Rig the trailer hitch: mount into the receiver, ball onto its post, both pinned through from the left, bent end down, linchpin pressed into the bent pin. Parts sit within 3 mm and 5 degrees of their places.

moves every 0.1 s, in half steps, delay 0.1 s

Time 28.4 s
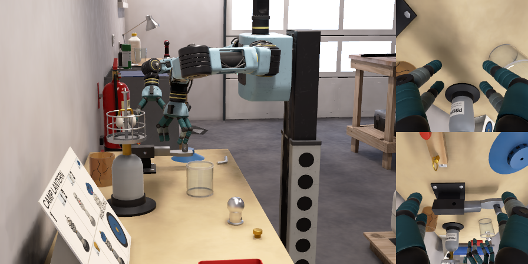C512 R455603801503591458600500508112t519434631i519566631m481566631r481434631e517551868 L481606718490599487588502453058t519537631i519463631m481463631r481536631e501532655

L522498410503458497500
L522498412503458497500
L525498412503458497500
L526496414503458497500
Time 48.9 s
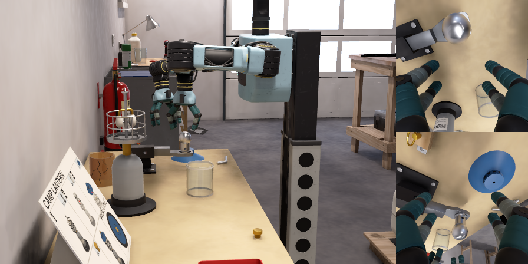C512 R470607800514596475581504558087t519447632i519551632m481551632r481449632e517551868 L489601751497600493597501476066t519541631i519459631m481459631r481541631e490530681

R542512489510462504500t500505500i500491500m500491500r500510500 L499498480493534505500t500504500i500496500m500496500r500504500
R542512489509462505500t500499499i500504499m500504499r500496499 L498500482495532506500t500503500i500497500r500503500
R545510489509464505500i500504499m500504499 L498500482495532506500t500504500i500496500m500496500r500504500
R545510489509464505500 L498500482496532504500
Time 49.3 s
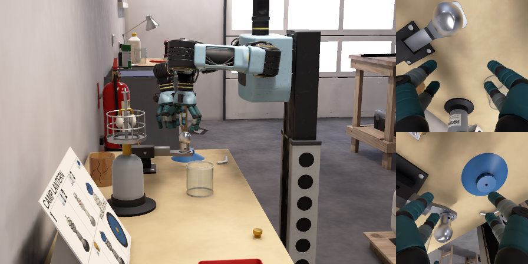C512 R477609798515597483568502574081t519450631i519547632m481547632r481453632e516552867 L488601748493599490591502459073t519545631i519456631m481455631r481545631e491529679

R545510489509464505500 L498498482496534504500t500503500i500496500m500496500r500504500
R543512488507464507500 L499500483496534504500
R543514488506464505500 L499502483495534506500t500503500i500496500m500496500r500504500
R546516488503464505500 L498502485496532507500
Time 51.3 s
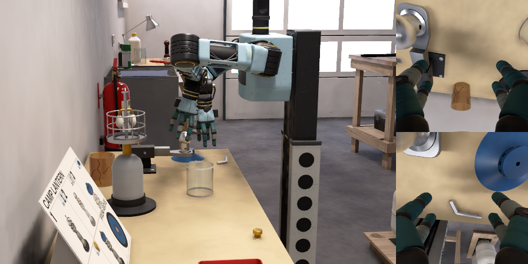C512 R512624785505600501475500597086t519449631i519551631m481551631r481449631e513562861 L485605740471596496524503403099t519558631i519443631m481443632r481557631e493525671

R540526474500462506500 L500514494496534507500
R538526472497462506500 L498516496496532507500
R537526474496464504500 L497516497495532506500
R531522477496468504500 L497516497496528504500
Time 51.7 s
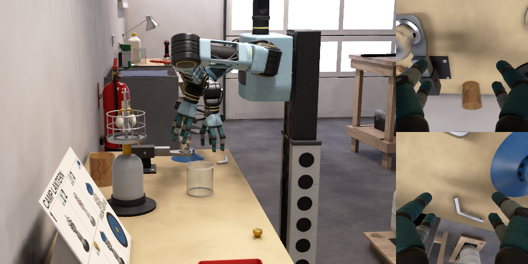C512 R517628781502600502456499590086t519449631i519551631m481551631r481449631e512566856 L484608739467595499506501400099t519558631i519443631m481443632r481557631e494525670

R526516483497476503500 L499512499497522503500
R516510488499484501500 L501508499499514501500
R511504494
hold
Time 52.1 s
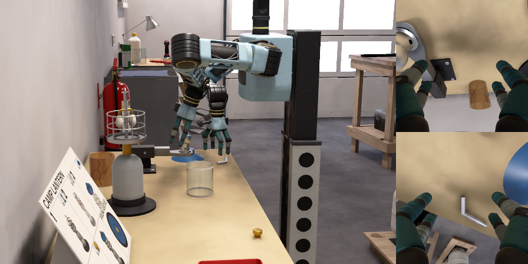C512 R521631778500600500445500583086t519449631i519551631m481551631r481449631e511569854 L484610739466594502495500400099t519558631i519443631m481443632r481557631e494525670

hold
L501500499
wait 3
R500500500
R499502501
hold
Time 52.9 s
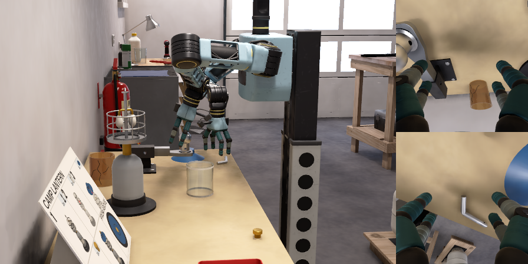C512 R521631778500600500444500583086t519449631i519551631m481551631r481449631e511569853 L483610739466594502494500400099t519558631i519443631m481443632r481557631e494525669

hold
hold
R501504499t500506500i500495500m500495500r500505500
R501508499t500513500i500488500m500488500r500511500
R503516500t500512500r500511500
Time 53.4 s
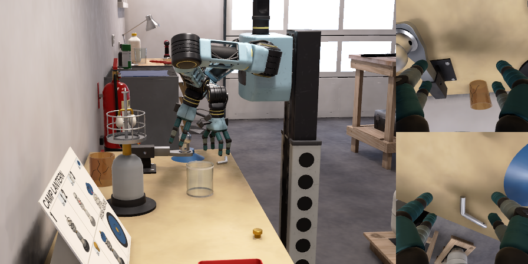C512 R521631778500600500444500583081t519452631i519549631m481549631r481451631e511569854 L483610739466594502494500400099t519558631i519443631m481443632r481557631e494525669

R503520500t500512500i500489500m500489500r500511500
R504522501t500512500i500489500m500489500r500511500
R504522501t500512500i500488500m500488500r500511500
R501522501500502500500t500511500i500488500m500488500r500512500
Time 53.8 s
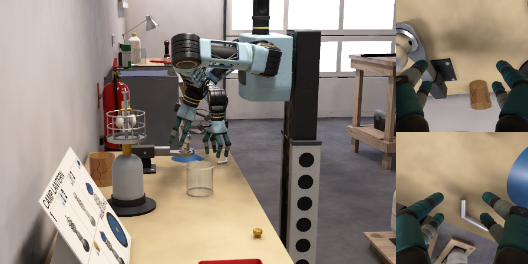C512 R521634778500600500444500583051t519468631i519535631m481535631r481464631e511570853 L483610739466594502494500400099t519558631i519443631m481443632r481557631e494525669

R501522501t500505500i500490500m500490500r500511500
R501524501t500504500i500494500m500494500r500506500
R501524501t500503500i500496499m500496499r500504499
R500524500t500510498i500486496m500486496r500513496
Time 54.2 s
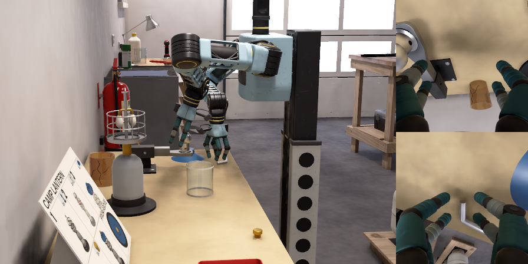C512 R521638779501600500445500583033t519476631i519525631m481525631r481475632e512571853 L483610739466594502494500400099t519558631i519443631m481443632r481557631e494525669

R500524500t500501500i500499500m500499500r500502500
R501524501499502501500t500498501
R501524501t500495501
R501520501
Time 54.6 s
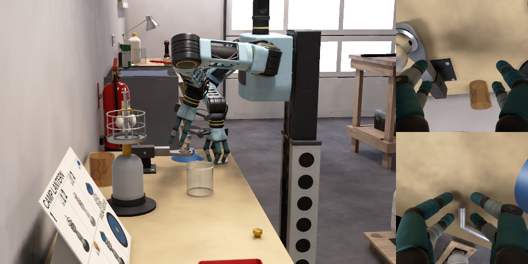C512 R521642779500600500445500584027t519478631i519522631m481522631r481479631e513572853 L483610739466594502494500400099t519558631i519443631m481443632r481557631e494525669

R501518501i500501500m500501500
Rr500499500
hold
hold
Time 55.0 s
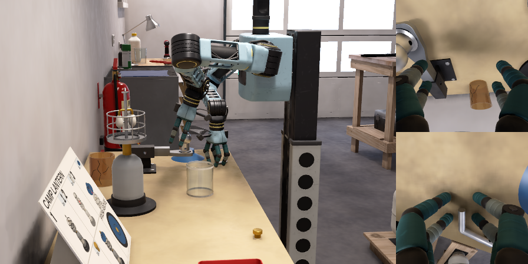C512 R521644779500600500445500584030t519477631i519523631m481523631r481478631e514573853 L484610739466594502494500400099t519558631i519443631m481443632r481557631e494525669

R503506500t500504500i500497500m500496500r500503500
Rt500511497i500484495m500484495r500516495
Rt500521491i500468485m500468485r500532485
Rt500528485i500460475m500459475r500541474
Rt500520489i500471481m500468480r500532479
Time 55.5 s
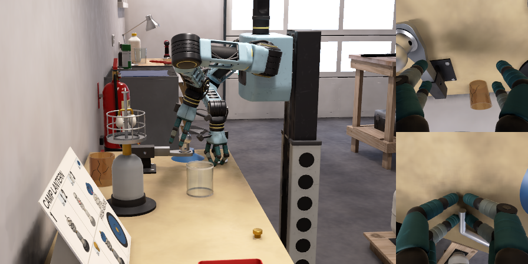C512 R521645779500600500446500584000t519492626i519504624m481511627r481489628e514573853 L484610739466594502494500400099t519558631i519443631m481443632r481557631e494525669

Rt500515493i500480487
hold
Ri500480487
Rt500515492
Ri500479486
Rt500510495i500486491m500476486r500525486
Rt500503498i500494497m500484492r500517492
Rt500497501i500503501m500492497r500509497
Rt500491503i500513505m500502501r500499501
Rt500490504i500515505m500504502r500497502
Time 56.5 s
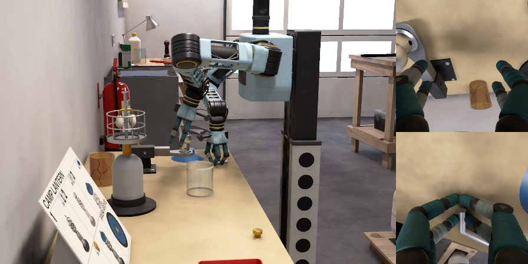C512 R521645779500600500445500584000t519490627i519504625m481511628r481489628e514573853 L483610739466594502494500400099t519558631i519443631m481443632r481557631e494525669

Rt500497501i500505502m500497499r500504499
Rt500512495i500483491m500480490r500520490
R500500500t500522488i500468479m500467479r500533478
R500494500t500520489i500471481m500468479r500532478
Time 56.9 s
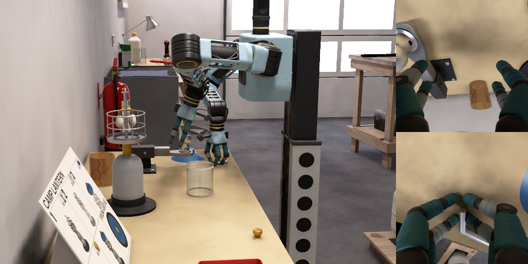C512 R521645779500600500446500584000t519491627i519505625m481512628r481489628e514573853 L484610739466594502494500400099t519558631i519443631m481443632r481557631e494525669

R500488500t500514492i500480486
R500482500m500469479
R501486501t500513493i500482488m500473482r500527482
Rt500513494i500482490m500479487r500520488
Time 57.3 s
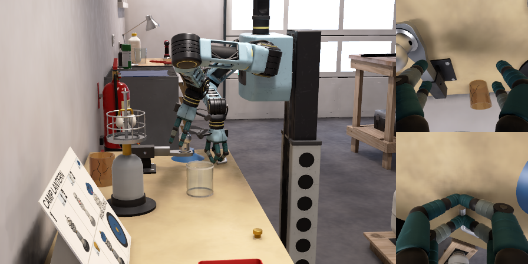C512 R521643779500600500445500584000t519493626i519502624m481505626r481497625e513572854 L484610739466594502494500400099t519558631i519443631m481443632r481557631e494525669

Rt500514494i500481489m500477486r500521487
Rt500494505i500509507m500506505r500493506
hold
Rt500496503i500507505m500504503r500490504
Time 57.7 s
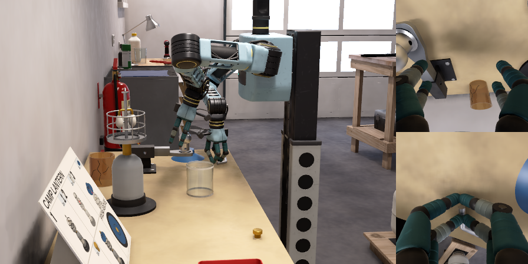C512 R521642779500600500446500584000t519490629i519505627m481508629r481494628e514572854 L483610739466594502494500400099t519558631i519443631m481443632r481557631e494525669

Rt500501502i500502503m500500502
Rt500503501i500499501m500498501
Rt500504500i500497500m500497500
Ri500498500m500498500r500502500
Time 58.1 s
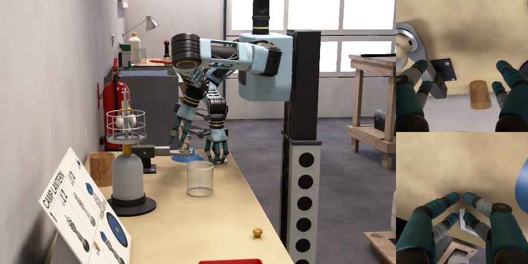C512 R521642779500600500446500584003t519490632i519509631m481509631r481486631e514572854 L483610739466594502494500400099t519558631i519443631m481443632r481557631e494525669

R504500498t500488500i500513500m500513500r500493500
R505498497t500488500i500513500m500515500r500493500
R507500495m500512500
R504500496m500504500
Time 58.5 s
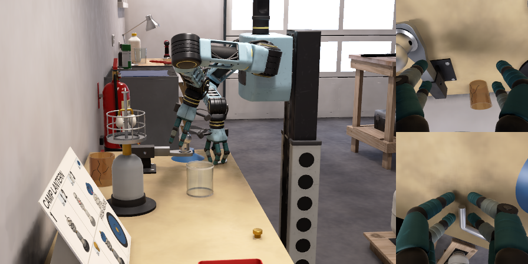C512 R521642779500600500446500584020t519481631i519518631m481519631r481481631e514572854 L483610739466594502494500400099t519558631i519443631m481443632r481557631e494525669

R503504497r500499500
R501508499
R501510499
R501510501
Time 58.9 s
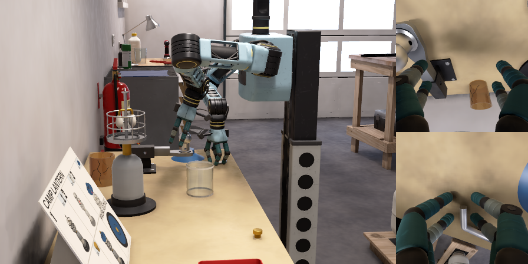C512 R521643779500600500446500584025t519479631i519521631m481521631r481479631e513573853 L483610739466594502494500400099t519558631i519443631m481443632r481557631e494525669

R501508501
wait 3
R500504500
R499506501
hold
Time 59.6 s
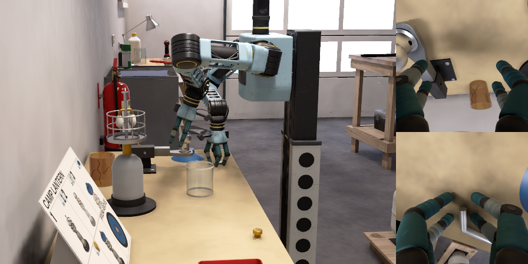C512 R521644779500600500445500584025t519479631i519521631m481521631r481479631e514573853 L484610739466594502494500400099t519558631i519443631m481443632r481557631e494525669

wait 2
R500504500m500501500
R500502500t500506500i500495500m500495500r500506500
R500500500t500505498i500493498m500493498r500507498
Rt500516494i500477490m500476490r500524490
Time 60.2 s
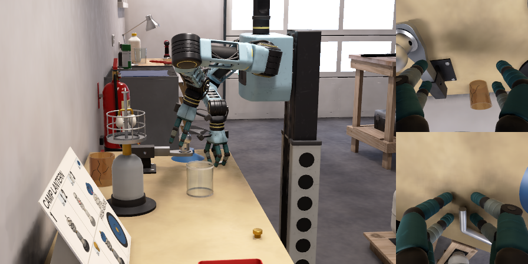C512 R521644779500600500445500584024t519479631i519520631m481520631r481480631e514573853 L484610739466594502494500400099t519558631i519443631m481443632r481557631e494525669

Rt500525487i500464478m500463478r500536478
Rt500524487i500466477m500465477r500534477
Rt500516491i500478485m500469479r500531479
Rt500512494i500483490m500477486r500522487
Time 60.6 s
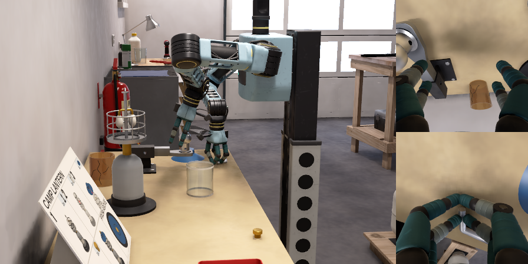C512 R521643779500600500445500584000t519493626i519502624m481507626r481494626e514572853 L483610739466594502494500400099t519558631i519443631m481443632r481557631e494525669

Rt500508497i500488494m500482491r500516492
Rt500505498i500493497m500488494r500511495
Rt500500501i500500501m500495498r500504499
Rt500494503i500509504m500504503r500495503
Rt500492503i500511504m500506503r500493504
Rt500494502r500493503
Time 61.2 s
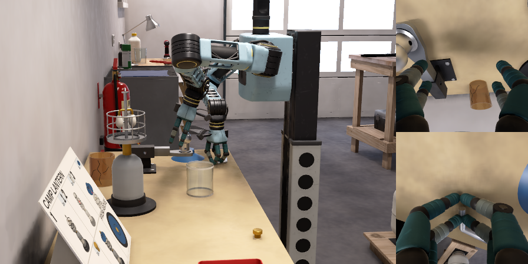C512 R521643779500600500445500584002t519489629i519507627m481507627r481493627e514572853 L484610739466594502494500400099t519558631i519443631m481443632r481557631e494525669

Rt500499500i500502500m500501501r500499501
Rt500504499i500497499m500496499r500504499
Rt500505499i500495499
R501500499t500504499i500495499m500494498r500506498
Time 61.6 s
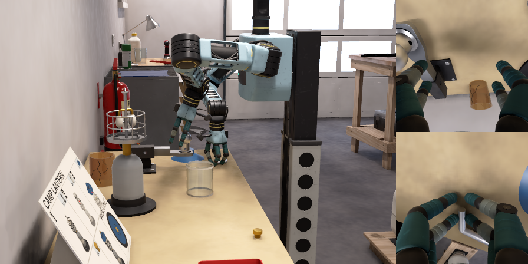C512 R521644779500600500445500584008t519487630i519511629m481512629r481488629e514573853 L483610739466594502494500400099t519558631i519443631m481443632r481557631e494525669

Rt500503499i500495499m500493498r500507498
Rt500503499i500495498m500491497r500508497
Rt500503499i500495498m500490496r500509496
Rt500503499i500495498m500489496r500510496
hold
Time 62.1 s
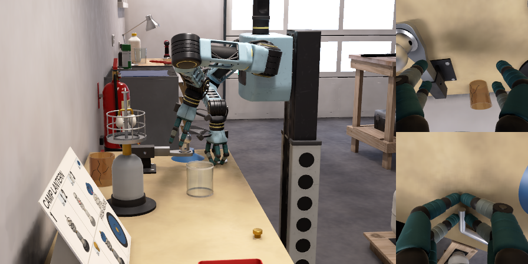C512 R521644779500600500445500584000t519491628i519505627m481511629r481489629e514573853 L484610739466594502494500400099t519558631i519443631m481443632r481557631e494525669

Rt500498500i500502501m500495498r500504498
Rt500495502i500507503m500501500r500499500
Rm500500499
Rt500505498i500494497m500488495r500512495
Ri500490495m500487494r500513494
Rt500509496i500488494m500485494r500515494
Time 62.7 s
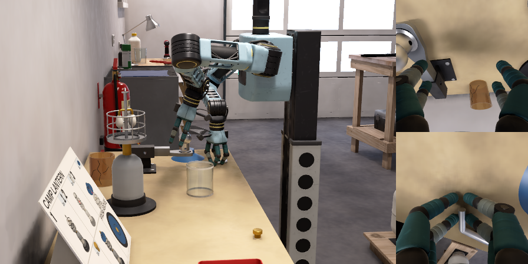C512 R521644779500600500445500584004t519488630i519509629m481511629r481488629e514573853 L483610739466594502494500400099t519558631i519443631m481443632r481557631e494525669

Rt500505499i500493497m500486495r500513495
Rt500498502i500503502m500496500r500504500
Rt500496502i500506503m500499500r500501500
Rr500501500
R503500500
R501494499t500496501i500505501m500502500r500498500
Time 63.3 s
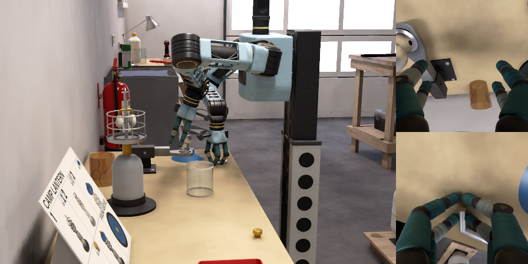C512 R521644779500600500445500584003t519489630i519508629m481512630r481488630e514573853 L484610739466594502494500400099t519558631i519443631m481443632r481557631e494525669

R501490499t500490501i500511501m500508501r500491501
Rt500487501i500515501m500513501r500487501
hold
hold
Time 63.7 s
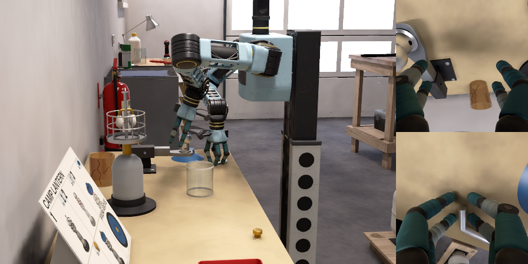C512 R521643779500600500445500584022t519480631i519518630m481518631r481481631e514572853 L483610739466594502494500400099t519558631i519443631m481443632r481557631e494525669

Rt500498500
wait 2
Rr500499500
Rt500494502i500506502m500506502r500494502
Rt500481503i500519503m500519503r500481503
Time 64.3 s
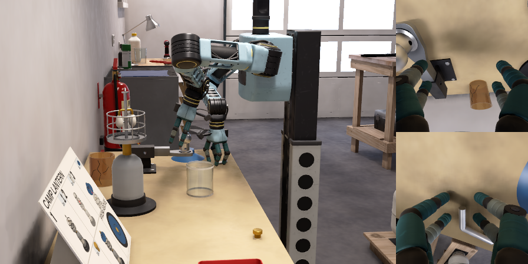C512 R521643779500600500446500584034t519475631i519525631m481525631r481474631e514572853 L483610739466594502494500400099t519558631i519443631m481443632r481557631e494525669

Rt500470502i500532502m500532502r500468502
Rt500470499i500534499m500534499r500466499
Rt500477497i500525497m500525497r500475497
hold
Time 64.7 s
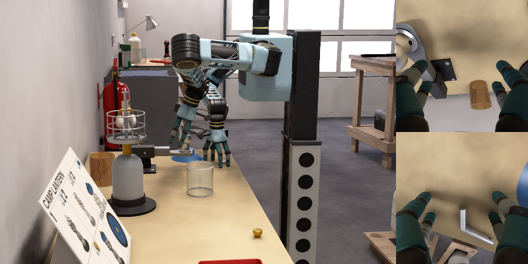C512 R521643779500600500446500584098t519443633i519557633m481557634r481443634e514572853 L483610739466594502494500400099t519558631i519443631m481443632r481557631e494525669

hold
hold
Rt500505499i500495499m500495499r500505499
Rt500512500i500488500m500489500r500511500
Ri500488500m500489500r500511500
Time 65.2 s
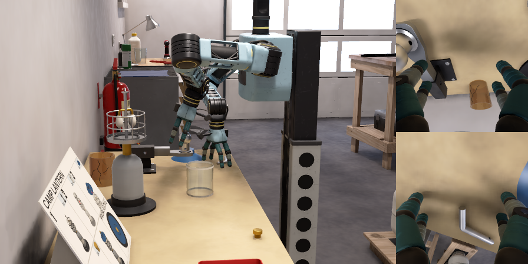C512 R521643779500600500446500584109t519438631i519563631m481563632r481437632e514572853 L483610739466594502494500400099t519558631i519443631m481443632r481557631e494525669

Rt500511500i500488500m500489500r500511500
Rt500510500i500489500m500490500r500510500
Rt500510498i500490498m500490499r500510499
Rt500503499i500496499m500494498r500508497
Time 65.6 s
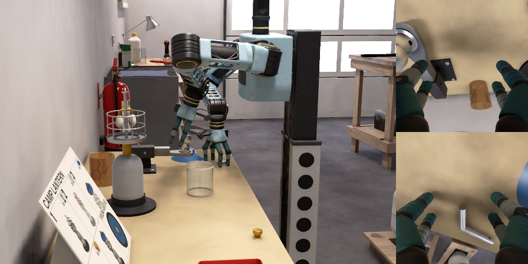C512 R521643779500600500446500584080t519452632i519548631m481549632r481450632e514572853 L483610739466594502494500400099t519558631i519443631m481443632r481557631e494525669

Rt500503498i500496498m500496500r500504500
Rt500505499i500494499m500496501r500504501
Rt500515497i500479496m500480499r500519500
Rt500507490i500488485m500490487r500509487
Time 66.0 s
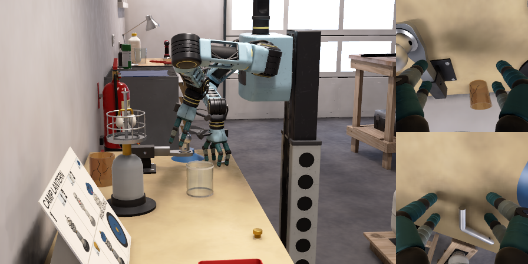C512 R521643779500600500446500584066t519459629i519541629m481543631r481457631e514572853 L483610739466594502494500400099t519558631i519443631m481443632r481557631e494525669

Rt500511483i500490483m500489481r500511481
Rt500507485i500497485m500495483r500505483
Rt500507489i500496490m500495488r500506488
Rt500507495i500493495m500493493r500507493
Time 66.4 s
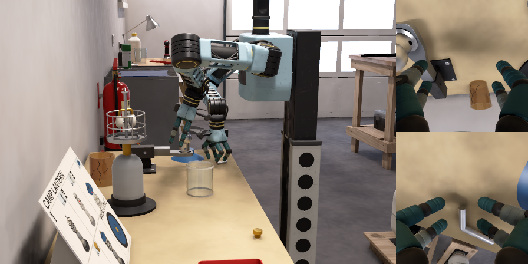C512 R521643779500600500446500584039t519472613i519527613m481528614r481471615e514572853 L483610739466594502494500400099t519558631i519443631m481443632r481557631e494525669

Rt500501499i500498499m500497498r500503498
Rt500508496i500488494m500488494r500512494
Rt500503499i500497499m500498499r500502499
Rt500501499m500498499r500502499
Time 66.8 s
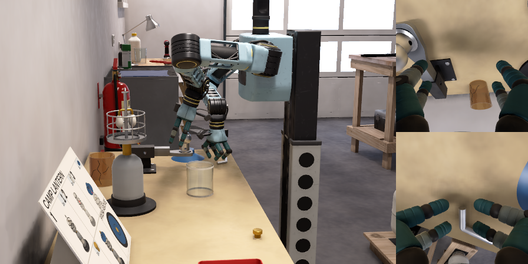C512 R521643779500600500446500584024t519479609i519520608m481520609r481480609e514572853 L483610739466594502494500400099t519558631i519443631m481443632r481557631e494525669

Rt500499501
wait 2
R503506500501500499500
R501514501
R501522501
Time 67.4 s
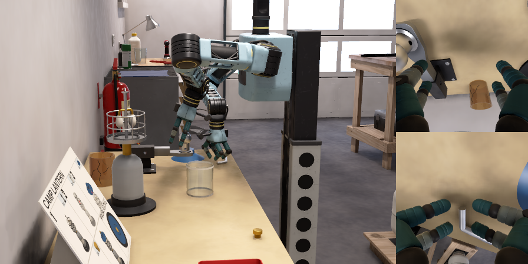C512 R521643779500600500446500584025t519479609i519520609m481521609r481480609e513572853 L483610739466594502494500400099t519558631i519443631m481443632r481557631e494525669

R501526501
R503526500
R503524500
R503518500
